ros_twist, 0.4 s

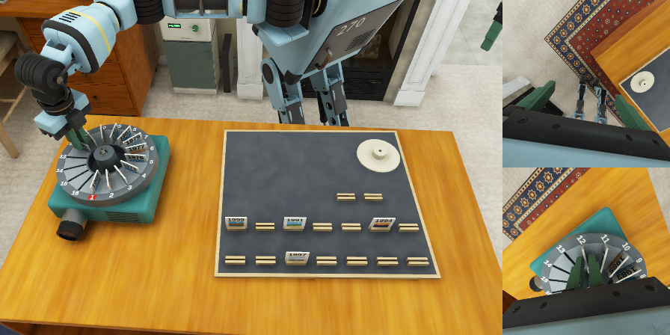R 6 -813 126, -1 0 -100, -49 87 1, 10. L 407 145 284, 0 0 -100, 0 -100 0, 110. Base. Camera 736 -804 818, -50 34 -80, 56 83 0

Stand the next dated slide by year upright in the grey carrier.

right_twist: {linear: {x: 0.012, y: 0.011, z: 0.093}, angular: {x: 0.00, y: 0.00, z: 0.02}}
right_gripper: {position: 0.010}
left_twist: {linear: {x: 0.000, y: 0.000, z: 0.000}, angular: {x: 0.00, y: 0.00, z: 0.00}}
left_gripper: {position: 0.110}
cmd_vel: {linear: {x: 0.000, y: 0.000}, angular: {z: 0.000}}
